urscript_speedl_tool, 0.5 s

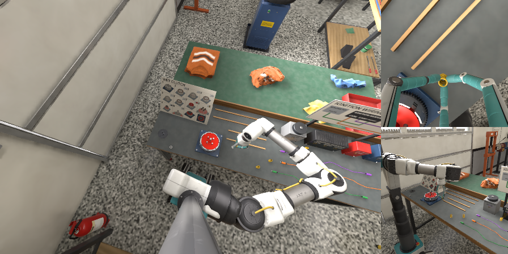R 325 1016 265, 0 100 0, -2 0 -100, 12, tips 0 -15 199, 9 5 199, -11 6 199. Base. Camera 1115, -1 93 38, 100 1 0

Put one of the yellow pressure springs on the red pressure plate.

speedl(in_tool([-0.201, -0.029, -0.076, 0.00, 0.00, 0.00]), a=5)
rq_move(255)
set_thumb([0.000, 0.000, 0.000])
set_index([0.000, 0.000, 0.000])
set_middle([0.000, 0.000, 0.000])
set_base([0.000, 0.000, 0.000])
